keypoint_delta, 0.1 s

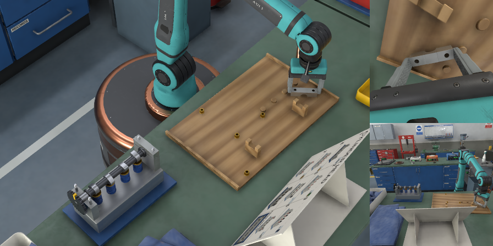R 360 1498 1397, 0 100 0, -100 0 7, 86. Camera 1533, -2 77 64, 100 2 0

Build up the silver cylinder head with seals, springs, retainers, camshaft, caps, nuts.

R500498500490500502510500500
